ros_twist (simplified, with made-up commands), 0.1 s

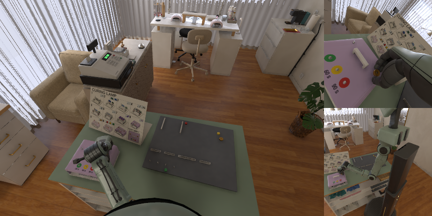R 591 228 110, 3 -1 -100, 100 6 2, 26, tips 19 34 148, 30 79 150, 8 79 150, -13 49 74. Base. Camera 109 -13 921, 69 -11 -72, -16 -99 0

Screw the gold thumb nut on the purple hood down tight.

twist: {linear: {x: 0.002, y: -0.007, z: 0.002}, angular: {x: 0.00, y: 0.00, z: 1.11}}
gripper: {position: 0.026}
thumb: {thumb_x: 0.000, thumb_y: 0.000, thumb_z: 0.000}
index: {index_x: 0.000, index_y: 0.000, index_z: 0.000}
middle: {middle_x: 0.000, middle_y: 0.000, middle_z: 0.000}
ring: {ring_x: 0.000, ring_y: 0.000, ring_z: 0.000}
cmd_vel: {linear: {x: 0.000, y: 0.000}, angular: {z: 0.00}}
